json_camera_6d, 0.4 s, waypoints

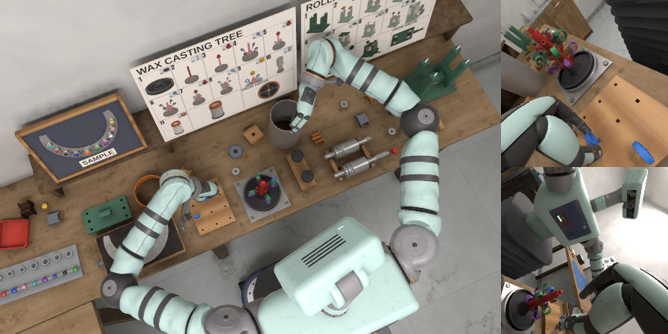R 115 -113 1183, -38 55 74, -18 74 -64, 18, tips 13 19 104, 13 61 106, 5 37 62. L -135 93 1324, -19 36 92, -89 33 -31, 9, tips 13 -24 104, 13 -54 105, 5 -37 61. Base. Camera 1337, 0 -28 -96
{"right": {"position": [0.115, -0.113, 1.183], "rotation": [0.906, 0.382, 0.184, -0.183, 0.742, -0.645], "gripper": 0.018, "thumb": [0.013, 0.019, 0.104], "index": [0.013, 0.061, 0.106], "middle": [0.005, 0.037, 0.062]}, "left": {"position": [-0.135, 0.093, 1.324], "rotation": [0.412, 0.874, -0.256, -0.892, 0.330, -0.309], "gripper": 0.009, "thumb": [0.013, -0.024, 0.104], "index": [0.013, -0.054, 0.105], "middle": [0.005, -0.037, 0.061]}, "base": [0.000, 0.000, 0.000]}

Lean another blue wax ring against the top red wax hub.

{"right": {"position": [0.115, -0.113, 1.183], "rotation": [0.906, 0.382, 0.184, -0.183, 0.742, -0.645], "gripper": 0.018, "thumb": [0.013, 0.019, 0.105], "index": [0.012, 0.060, 0.106], "middle": [0.005, 0.037, 0.061]}, "left": {"position": [-0.117, 0.079, 1.270], "rotation": [0.445, 0.851, -0.280, -0.896, 0.425, -0.133], "gripper": 0.000, "thumb": [0.013, -0.028, 0.104], "index": [0.013, -0.053, 0.105], "middle": [0.005, -0.036, 0.060]}, "base": [0.000, 0.000, 0.000]}
